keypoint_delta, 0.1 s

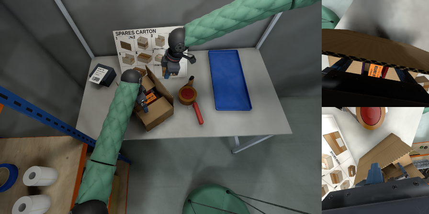R -8 626 477, -26 96 -6, 14 -2 -99, 0. L -154 739 392, 0 100 -1, -56 0 83, 110. Base. Camera 845, -5 90 44, 100 6 0

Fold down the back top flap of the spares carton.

R491512529488497486497495478 L501501501498500504502501496 B500500500
